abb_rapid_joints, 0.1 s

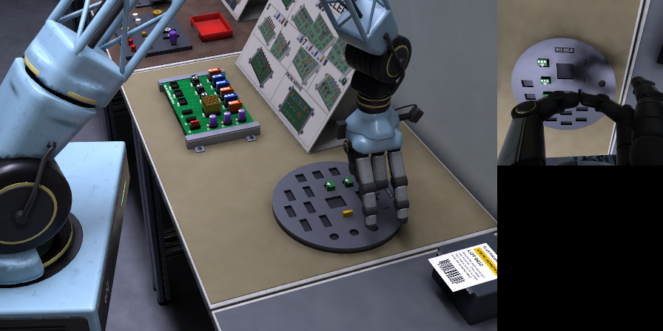R joints -28 39 5 110 -9 32 115, 595 320 77, 1 -3 -100, 25 -97 3, 0, tips 0 -13 158, 30 98 175, 0 9 160, -30 96 176. Torso joints 581. Camera 346 -684 919, 2 79 -62, 100 -3 0
MoveAbsJ [-27.9,38.8,4.9,109.6,-9.4,32.4,115.2], vmax, fine, tool0;
g_MoveTo 0.0;
Set_thumb [0.0,-12.8,157.7];
Set_index [30.3,98.4,175.2];
Set_middle [0.0,9.5,159.6];
Set_ring [-30.3,95.9,175.9];
Set_torso [580.6];

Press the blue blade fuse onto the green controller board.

MoveAbsJ [-31.4,37.0,5.1,111.3,-8.4,32.6,118.0], vmax, fine, tool0;
Set_thumb [0.0,-9.0,155.6];
Set_index [30.3,97.6,175.6];
Set_middle [0.0,4.0,156.6];
Set_ring [-30.3,95.0,176.6];
